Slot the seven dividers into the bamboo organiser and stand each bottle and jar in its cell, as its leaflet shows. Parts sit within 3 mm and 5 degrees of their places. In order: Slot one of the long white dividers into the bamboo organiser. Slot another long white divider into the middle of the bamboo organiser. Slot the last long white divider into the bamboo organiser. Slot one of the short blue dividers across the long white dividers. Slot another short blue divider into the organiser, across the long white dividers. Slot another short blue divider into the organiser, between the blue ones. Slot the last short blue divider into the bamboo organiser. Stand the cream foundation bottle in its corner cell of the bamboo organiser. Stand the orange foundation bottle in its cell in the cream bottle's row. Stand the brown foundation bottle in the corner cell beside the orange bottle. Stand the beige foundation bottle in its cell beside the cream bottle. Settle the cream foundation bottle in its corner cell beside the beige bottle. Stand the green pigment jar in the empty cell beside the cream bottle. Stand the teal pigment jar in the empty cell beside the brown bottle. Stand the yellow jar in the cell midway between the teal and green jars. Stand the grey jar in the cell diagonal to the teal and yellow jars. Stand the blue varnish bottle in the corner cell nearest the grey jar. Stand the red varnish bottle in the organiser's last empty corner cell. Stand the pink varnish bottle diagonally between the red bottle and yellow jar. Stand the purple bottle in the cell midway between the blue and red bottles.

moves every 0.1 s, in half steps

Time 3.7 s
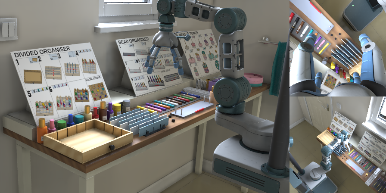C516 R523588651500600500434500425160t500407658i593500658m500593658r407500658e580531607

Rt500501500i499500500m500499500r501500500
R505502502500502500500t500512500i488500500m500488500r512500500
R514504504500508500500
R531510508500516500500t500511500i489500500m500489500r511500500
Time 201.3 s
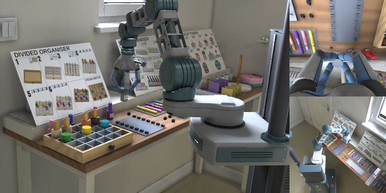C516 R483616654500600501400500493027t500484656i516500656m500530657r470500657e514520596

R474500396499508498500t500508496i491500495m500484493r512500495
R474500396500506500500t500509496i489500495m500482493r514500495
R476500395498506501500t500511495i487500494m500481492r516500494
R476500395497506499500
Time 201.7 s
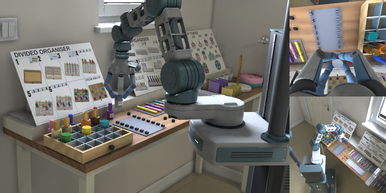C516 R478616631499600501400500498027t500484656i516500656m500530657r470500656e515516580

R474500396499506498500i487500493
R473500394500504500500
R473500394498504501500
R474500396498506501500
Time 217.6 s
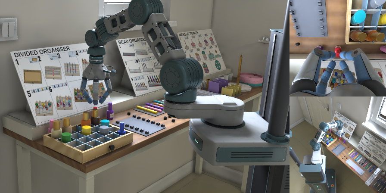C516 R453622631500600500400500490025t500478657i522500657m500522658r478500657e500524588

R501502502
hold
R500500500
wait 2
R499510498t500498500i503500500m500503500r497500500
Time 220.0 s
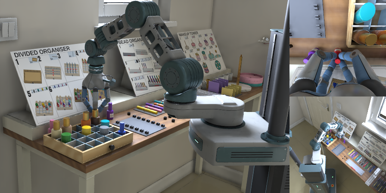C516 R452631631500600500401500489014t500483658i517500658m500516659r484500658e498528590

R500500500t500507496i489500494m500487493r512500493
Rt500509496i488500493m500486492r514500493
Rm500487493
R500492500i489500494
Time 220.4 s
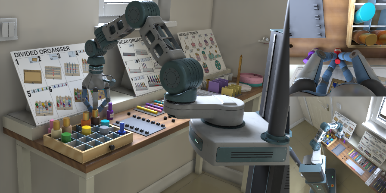C516 R452632631500600500401500489012t500484657i516500657m500515657r485500657e497528590

R500480500r512500494
R500458500e510490485
R500430500
R500410500
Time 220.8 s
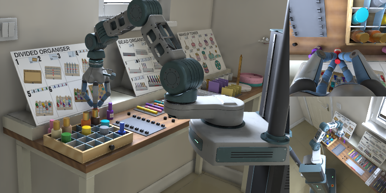C516 R452623631500600500401500489012t500484657i516500657m500515657r485500657e500525587

R500398500t500508496i488500494m500487493r513500494
R500406496t500509496i486500493m500485492r515500493
R499422485t500510495i484500492m500483491r516500492
R499450460t500511495i484500491m500482490r517500491
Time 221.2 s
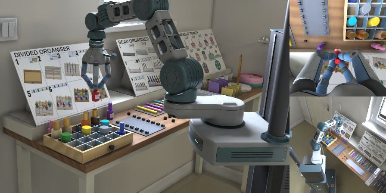C516 R452603629500600501401500489012t500484657i516500657m500515657r485500657e505519583

R498476428
R499492403
R498498393
R498500390
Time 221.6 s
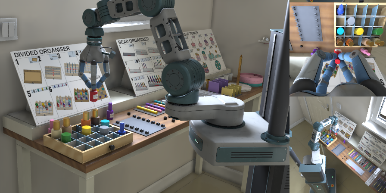C516 R452600611500600501401500489012t500484657i516500657m500515657r485500657e509515570

R498500390
R497500388
R497500388
R497498388
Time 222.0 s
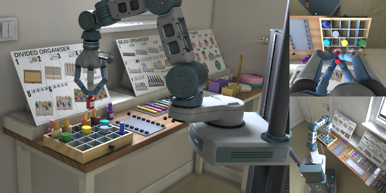C516 R452600587500600501401500489012t500484657i516500657m500515657r485500657e514513557

R499498387e519498442
R497502388
R497508388
R498524397
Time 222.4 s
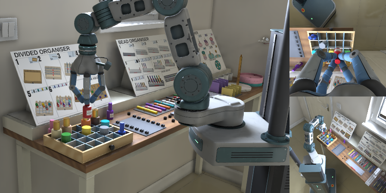C516 R452601563500600501401500489012t500484657i516500657m500515657r485500657e518512546

R499542408
R500556428
R499560455
R500552479498500501500
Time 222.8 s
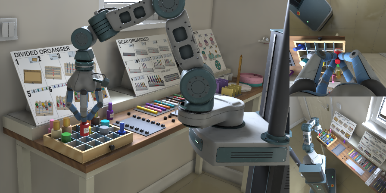C516 R453612548500600501401501489011t500484657i516500657m500515657r485500657e516514540

R499536494
R500518500
R500506500
hold
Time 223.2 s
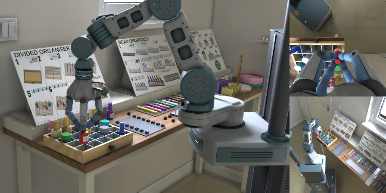C516 R453617547500600500401500490012t500484657i516500657m500515657r485500657e514515540

hold
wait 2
R501508502
R502520504
R501534502
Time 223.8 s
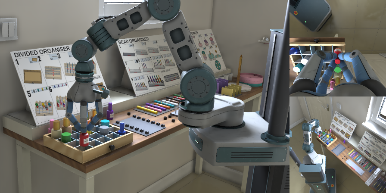C516 R453620547500600500401500489011t500484657i516500657m500515657r485500657e513515540

R500544500
R500546500
R500540500
R501528502
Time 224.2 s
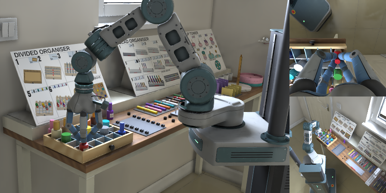C516 R453629547500600500401500490012t500484657i516500657m500515657r485500657e509518541

R501518502
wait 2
R500504500t500508496i487499493m499487493r513499493
Rt500503499i496500498m500495498r504500498
Rt500499500i501500500m500501500r499500500
Rt500497500i503500500m500503500r497500500
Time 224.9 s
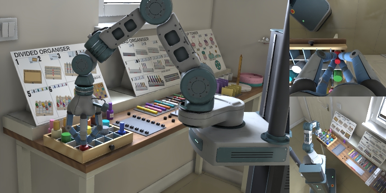C516 R453630547500600500401500489013t500484657i517500657m500516658r484500657e508519541

Rt500495500i504500500m500505500r495500500
hold
Rt500498500m500504500
Rt500499500r498500500
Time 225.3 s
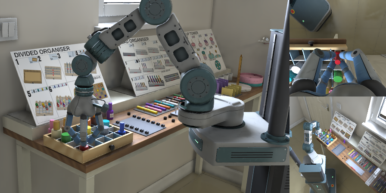C516 R453631547500600500401500490023t500479657i520500657m500521658r480500657e507519541

R500496500i501500500r498500500
R500486500i501500500
R500472500
R497452504
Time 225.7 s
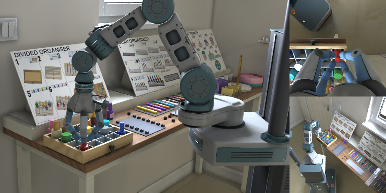C516 R453627547500600500401500489024t500479657i521500657m500522658r478500657e509518541

R490438512
R474448532
R455470551
R437490569t500499500
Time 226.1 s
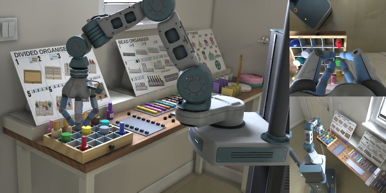C516 R446617555500600500401500489024t500479657i521500657m500522658r478500657e509516544

R429498580
R427500584e438538549
R429500583
R431502579
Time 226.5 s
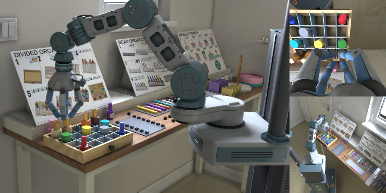C516 R430617572501600500401501489025t500478657i521500657m500522658r478500657e496524554

R433502578
R442502567
R455500551
R469500535
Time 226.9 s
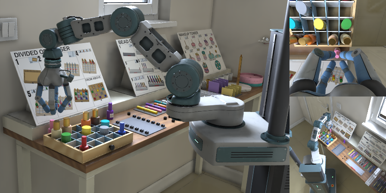C516 R418617585501600500401501489025t500478657i521500657m500522658r478500657e485532565

R481500524
hold
hold
hold
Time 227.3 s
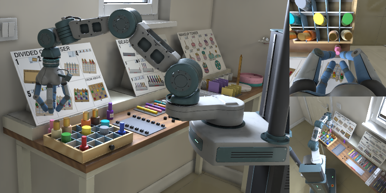C516 R417617587500600500401500489025t500478657i521500657m500522658r478500657e484534567

R500500500
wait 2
R500508500t500498500i503500500m500503500r497500500
R498518501
R498536501
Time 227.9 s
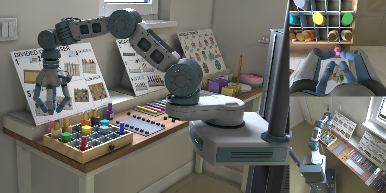C516 R416619587500600500401500489028t500476657i523500657m500523658r476500657e483534567

R498548501r499500500
R500550500
R500544500
R500530500
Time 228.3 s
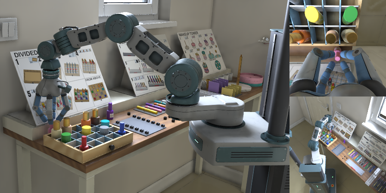C516 R416629587500600500401500489030t500476657i524500657m500524658r475500657e481538568

R500518500
R500508500
hold
hold
